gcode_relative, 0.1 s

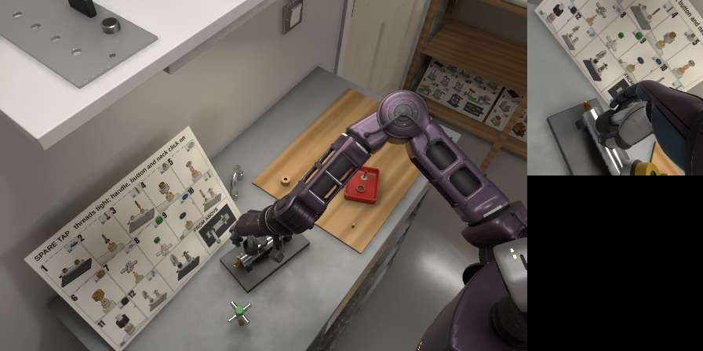R 517 27 95, 0 0 -100, 96 27 0, 42, tips 13 12 105, 20 67 106, 5 67 106, -8 34 52, -18 32 48. Base. Camera 193 365 965, 39 -47 -79, -78 -63 -1

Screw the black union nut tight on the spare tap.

G91 G1 X0.0 Y0.0 Z0.0 A-0.1 B0.1 C7.5 S41.9
M100 (ring) 0.0 -0.2 0.9
